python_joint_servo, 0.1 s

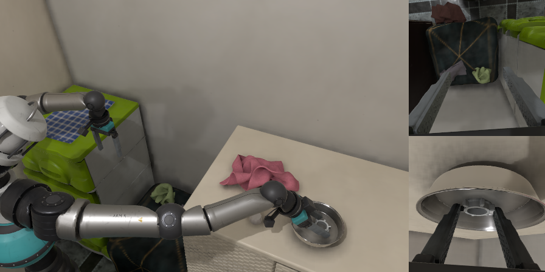R joints 71 69 -42 29 -130 55 -165, 394 -787 29, 37 -59 -72, 85 53 0, 51. L joints 93 19 -83 94 94 -98 75, 400 0 17, 0 0 -100, 0 100 0, 80. Torso joints 167. Camera -253 -767 878, 66 36 -65, 45 -89 -4
right.servo_j([1.244, 1.211, -0.739, 0.501, -2.273, 0.968, -2.874])
right.gripper.move(0.051)
left.servo_j([1.626, 0.336, -1.449, 1.633, 1.632, -1.707, 1.306])
left.gripper.move(0.080)
torso.move(0.167)

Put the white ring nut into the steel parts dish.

right.servo_j([1.242, 1.203, -0.741, 0.487, -2.276, 0.961, -2.879])
right.gripper.move(0.063)
left.servo_j([1.626, 0.331, -1.449, 1.628, 1.632, -1.708, 1.305])
